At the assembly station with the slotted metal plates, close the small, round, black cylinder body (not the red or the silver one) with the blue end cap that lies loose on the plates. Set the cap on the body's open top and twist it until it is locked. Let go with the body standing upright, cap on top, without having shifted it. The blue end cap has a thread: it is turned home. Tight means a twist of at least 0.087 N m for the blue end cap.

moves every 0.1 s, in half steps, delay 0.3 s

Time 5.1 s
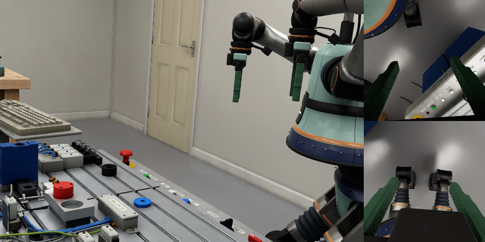C512 R545551584500600500516500599080e564494653 L576539529501600499483500401080e599478462

hold
L491502494502494498500
L479506483506486499500
L458512468513472499500
L436518453517460498500
L422524444521450496500
L419526439521444496500
L417526439523440497500
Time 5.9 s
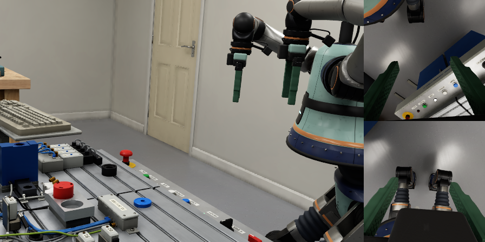C512 R546551584500600500516500599080e564494653 L569541524502600507499507400080e598485457

L415528439525436497500
L413532440526434495500e476654509
L413534440526432495500e508594510
L416534437526428495500e525556506
L415532439528426496500e523548507
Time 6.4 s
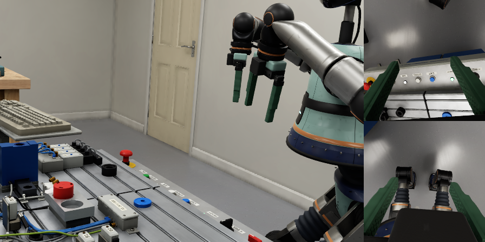C512 R545551584500600500516500599080e564494653 L547548509496595530550528418080e591527447

L417530441528426496500
L422530446528428496500
L425530449529428496500
L428530454529426496500
L430532456529426496500
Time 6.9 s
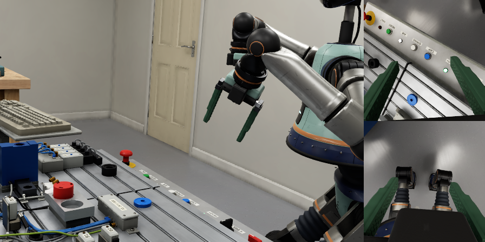C512 R545551584500600500516500599080e564494653 L524558493476586544589538476080e595545450

L435532459529426496500
L439530462529426496500
L444530465529428496476
L449530471528428496500
L453532473529426496500
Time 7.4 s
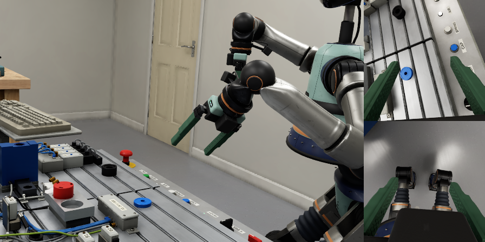C512 R545551584500600500516500599080e564494653 L506567481449576541583530547080e597556454

L460528479529430496500
L465528482528432496500e491532523
L466532486519450498500
L465538490510476500500
L471538492
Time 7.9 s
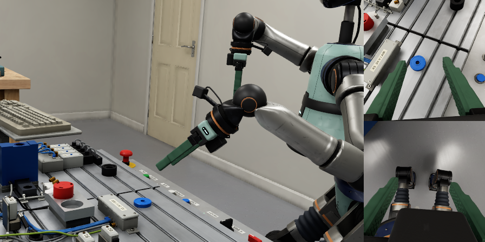C512 R545551584500600500516500599080e564494653 L493575474432570520534507594056e598564458

L482528496500498500500
L492516500
hold
hold
L500502500500500500496
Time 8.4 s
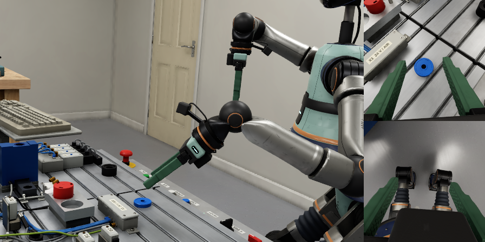C512 R545551584500600500516500599080e564494653 L486584472429570513517500598056e595569462

L496508499
L490518500
L486530499
L486538499
L488536499
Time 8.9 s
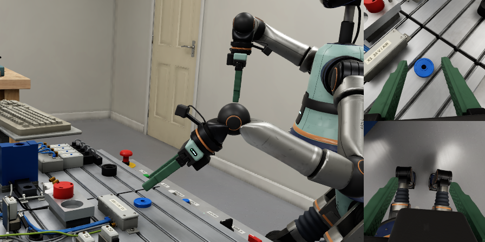C512 R545551584500600500516500599080e564494653 L485586472429570513517500598052e594569462

L492528498
L496520499
L500512500
L500506500
hold
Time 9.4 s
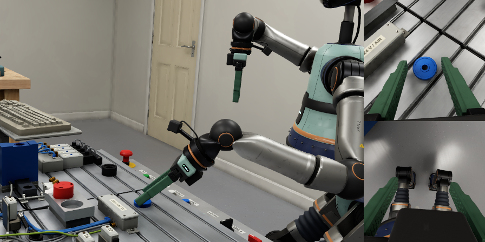C512 R545551584500600500516500599080e564494653 L482594472429570513518500598052e593571465

hold
L500500500500500500479
hold
hold
hold
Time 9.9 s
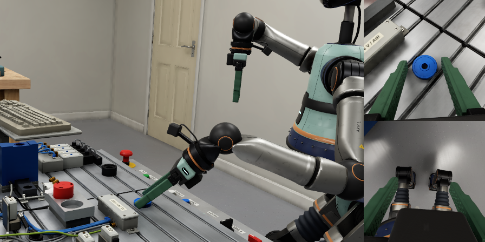C512 R545551584500600500516500599080e564494653 L482595472429569513517500598052e593572465

hold
hold
L500486502
L498472508500498500490
L492464519500488500500
L489466532500476498500
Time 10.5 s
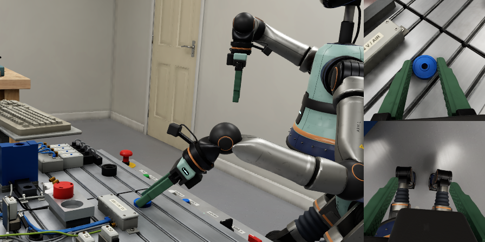C512 R545551584500600500516500599080e564494653 L482595472429570513517500598038e593572465

L480466553500468500500e456516531
L475470568500466500500e441520546
L472476580500466500500e431516555
L472482584500468500500e429500546
L470488581500472500500e429482536
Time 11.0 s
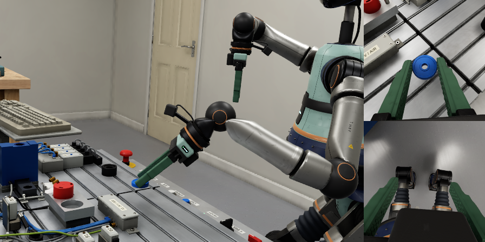C512 R546551584500600500516500599080e564494653 L479586482428570499499500600038e587572468

L470494580502474500500e428460519
L472500580502474500500e424440510
L475504578502472500500e420434521
L476506571502474498500e426442539
L480506563500476498500e438456550
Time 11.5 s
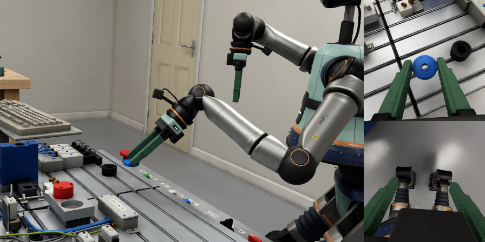C512 R545551584500600500516500599080e564494653 L471583504431570478470500595038e568570479

L485506550500482500500e455472547
L490504537e475486531
L493502521e490494516
hold
L500502502
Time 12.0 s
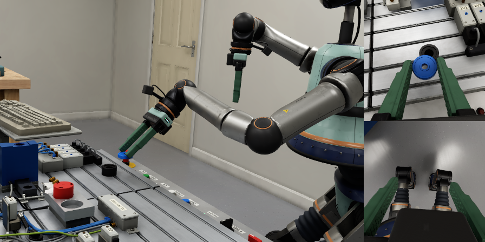C512 R545551584500600500516500599080e564494653 L465584520438569464450500587038e550557489

hold
hold
L489502494e495488497
L477504485e491478494
L468506479e489474494
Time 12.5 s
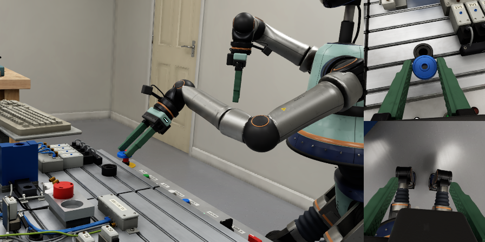C512 R545551584500600500516500599080e564494653 L465584522437569464451500587038e549556491

L462512475e489474495
L469520481e492480498
L482524488502500500500e494486499
L493520496e497490497
L498514498e496494499
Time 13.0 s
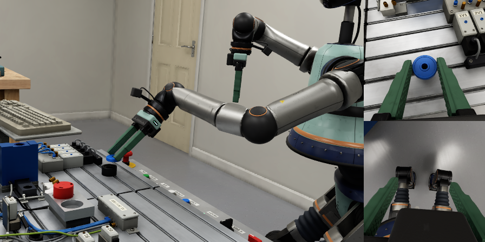C512 R545551584500600500516500599080e564494653 L457586517438570464450500587038e546551490

Le498496500
hold
hold
hold
L502512500
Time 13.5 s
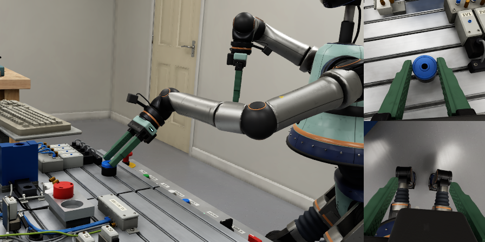C512 R546551584500600500516500599080e564494653 L455590516437569465451499587038e546548490

L502518500500502498500e498496498
L504522501500514498500e507490477
L504524501500530498500e520492457
L504524501501536496500
L504524501499538494500
L504524501499538494500
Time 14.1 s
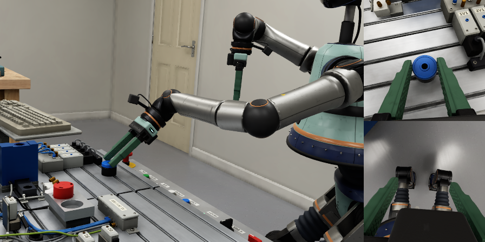C512 R546551584500600500516500599080e564494653 L455590516434568469457499590038e546546487

L504524501499538496500
L504524501499538496500
L504524501499538496500
L504522501497538495500
L504522501497538495500
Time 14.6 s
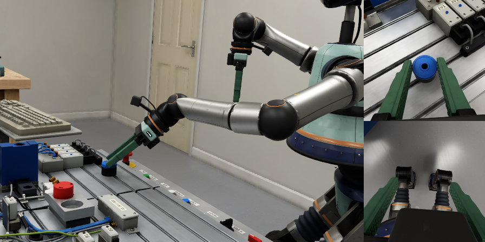C512 R546551584500600500516500599080e564494653 L455590517427568494491499600038e553544476

L504524501497538495500
L504524499497538495500
L504524499497538495500
L504522499497536495500
L505522497495536497500
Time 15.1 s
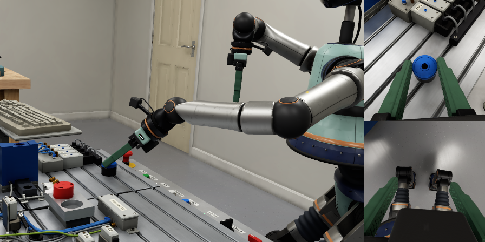C512 R546551584500600500516500599080e564494653 L455590517430568520527499596038e558541469

L505522497495536497500
L504522499497522497500
hold
hold
L502514498
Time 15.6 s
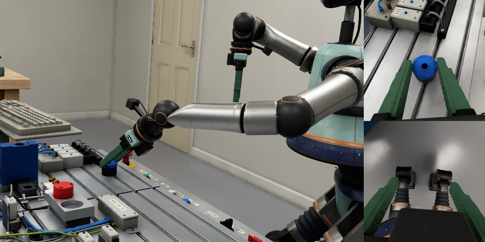C512 R546551584500600500516500599080e564494653 L456590518440568541556499583038e558540468

L500506498497502495500
L500504500
L500502500498502498518
hold
hold
hold
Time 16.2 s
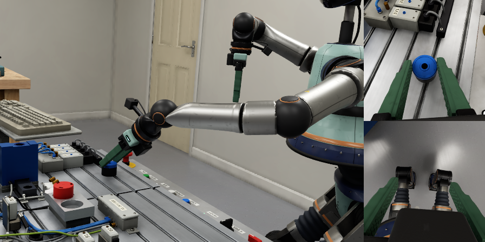C512 R546551584500600500516500599080e564494653 L456590517441569542557499582038e558540468

L500498500
L500484500
L505464497
L515438489
L527420481500500500524
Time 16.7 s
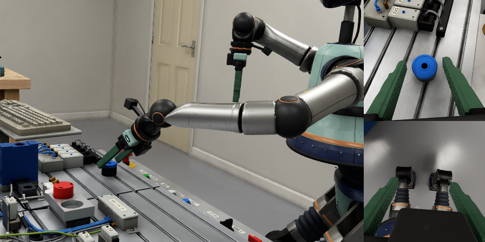C512 R545551584500600500516500599080e564494653 L456591517442570542558499582056e557540469

L536416475
L541426472
L534448477500500500500
L521470486
L510486494
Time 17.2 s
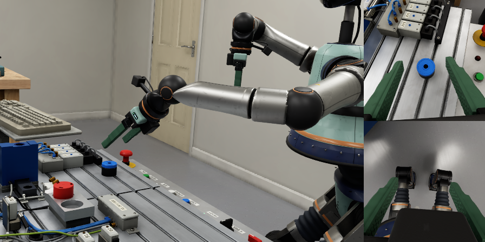C512 R545551584500600500516500599080e564494653 L461574514441569542557500582070e562534462

hold
hold
L500500500
hold
hold
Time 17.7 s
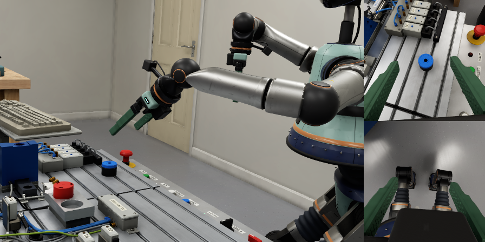C512 R545551584500600500516500599080e564494653 L466565510441569541557500582080e567531458

hold
hold
hold
hold
hold
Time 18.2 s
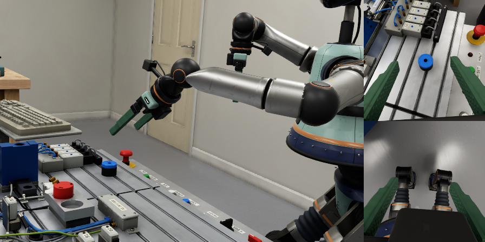C512 R545551584500600500516500599080e564494653 L466565510441569542557499582080e567531458

hold
hold
hold
hold
hold
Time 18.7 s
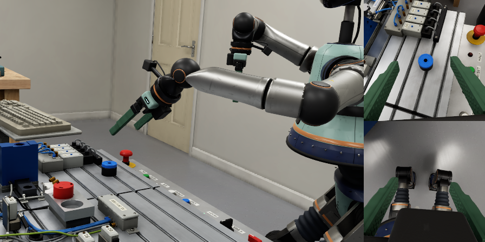C512 R545551584500600500516500599080e564494653 L466565510441569542557499582080e567531458

done
